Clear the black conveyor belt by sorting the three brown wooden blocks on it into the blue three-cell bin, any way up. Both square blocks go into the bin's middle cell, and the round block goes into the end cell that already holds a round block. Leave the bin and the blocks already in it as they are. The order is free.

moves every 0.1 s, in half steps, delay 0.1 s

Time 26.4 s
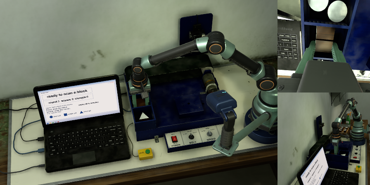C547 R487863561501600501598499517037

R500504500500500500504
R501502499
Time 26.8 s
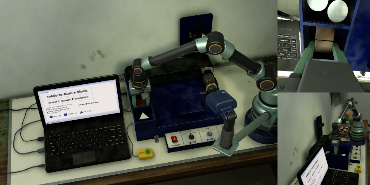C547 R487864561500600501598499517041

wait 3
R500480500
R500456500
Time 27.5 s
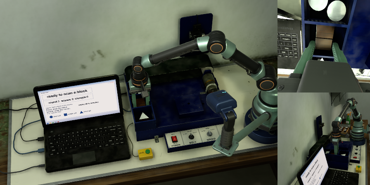C547 R487858561500600501598499517041

R525402507
R542410507
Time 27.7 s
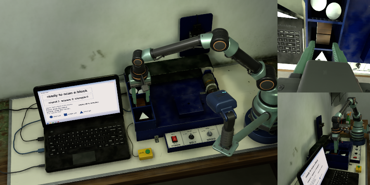C547 R488847562500600501598500517041

R546432506
R537456504
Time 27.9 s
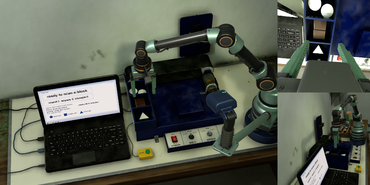C547 R493838562500600501598500517080

R521478502
hold
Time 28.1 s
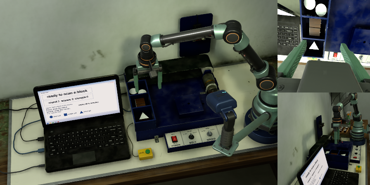C547 R496834563500600501598500517080

hold
hold
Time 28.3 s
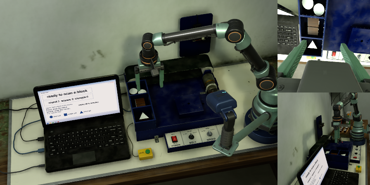C547 R497834563500600501598500517080

hold
hold
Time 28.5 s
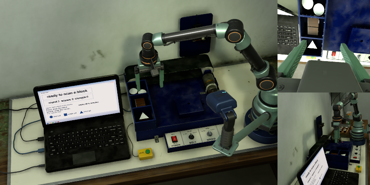C547 R497834563500600501598500517080

hold
hold
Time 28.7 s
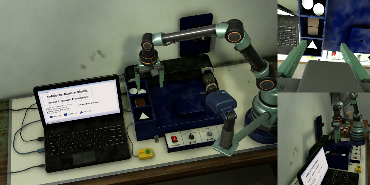C547 R497834563500600501598499517080

hold
hold
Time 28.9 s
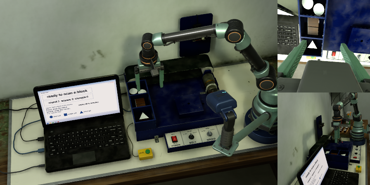C547 R497834563500600501598499517080

done
